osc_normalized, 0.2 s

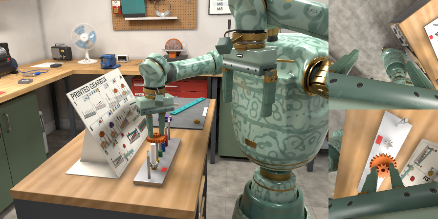R 545 -27 121, 0 0 -100, 100 -8 0, 27. L 486 305 295, 0 0 -100, 0 -100 0, 110. Base. Camera 932 771 490, -44 -84 -31, -88 47 -3

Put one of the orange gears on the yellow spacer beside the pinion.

[-0.002, 0.001, -0.035, 0.000, 0.000, -0.007, 0.99, 0.000, 0.000, 0.000, 0.000, 0.000, 0.000, -1.00, 0.000, 0.000, 0.000]
